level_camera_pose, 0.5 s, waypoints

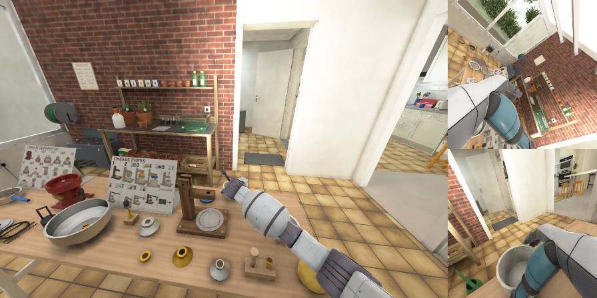R 58 606 765, -37 75 55, 83 1 55, 119, tips 21 -17 150, 30 135 151, 6 132 154. L -563 -53 251, 43 12 90, 89 -20 -40, 119, tips 21 13 152, 30 -130 154, 6 -130 154. Base. Camera 674, 0 40 91, 100 0 0
R515651441463575555583501555119t500500500i500500500m500500500 L359487313543512590589480460119t500500500i500500500m500500500 B500500500

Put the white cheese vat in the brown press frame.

R515652441463575555583501555098t500517504i500489504m500490501
